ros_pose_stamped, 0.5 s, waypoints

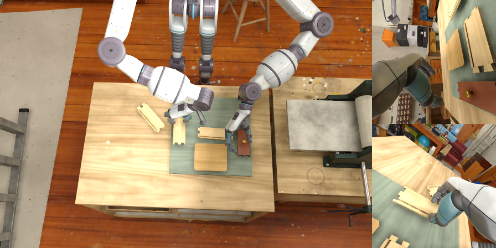R 601 -7 62, -1 0 -100, 7 -100 0, 38, tips 21 31 153, 30 87 155, 6 93 154. L 717 301 126, 67 41 -61, -60 79 -13, 75, tips 22 -10 153, 30 -106 155, 6 -106 154. Base. Camera 1197 115 1636, -34 -5 -94, -11 99 -2
right_pose: {position: {x: 0.6012, y: -0.0069, z: 0.0616}, orientation: {x: -0.999, y: -0.033, z: 0.006, w: 0.001}}
right_gripper: {position: 0.0382}
right_thumb: {thumb_x: 0.0210, thumb_y: 0.0315, thumb_z: 0.1530}
right_index: {index_x: 0.0297, index_y: 0.0875, index_z: 0.1547}
right_middle: {middle_x: 0.0060, middle_y: 0.0926, middle_z: 0.1544}
left_pose: {position: {x: 0.7165, y: 0.3012, z: 0.1261}, orientation: {x: -0.315, y: 0.841, z: 0.084, w: 0.432}}
left_gripper: {position: 0.0749}
left_thumb: {thumb_x: 0.0217, thumb_y: -0.0103, thumb_z: 0.1531}
left_index: {index_x: 0.0298, index_y: -0.1056, index_z: 0.1548}
left_middle: {middle_x: 0.0061, middle_y: -0.1056, middle_z: 0.1545}
base: {forward: 0.0000, left: 0.0000, turn_left: 0.000}

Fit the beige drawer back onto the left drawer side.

right_pose: {position: {x: 0.6020, y: -0.0124, z: 0.0948}, orientation: {x: -0.991, y: 0.021, z: 0.084, w: 0.100}}
right_gripper: {position: 0.0232}
right_thumb: {thumb_x: 0.0239, thumb_y: 0.0545, thumb_z: 0.1460}
right_index: {index_x: 0.0298, index_y: 0.0725, index_z: 0.1507}
right_middle: {middle_x: 0.0061, middle_y: 0.0847, middle_z: 0.1524}
left_pose: {position: {x: 0.7164, y: 0.3012, z: 0.1259}, orientation: {x: -0.315, y: 0.841, z: 0.084, w: 0.432}}
left_gripper: {position: 0.0752}
left_thumb: {thumb_x: 0.0215, thumb_y: -0.0098, thumb_z: 0.1531}
left_index: {index_x: 0.0300, index_y: -0.1065, index_z: 0.1544}
left_middle: {middle_x: 0.0062, middle_y: -0.1058, middle_z: 0.1545}
base: {forward: 0.0000, left: -0.0001, turn_left: 0.000}
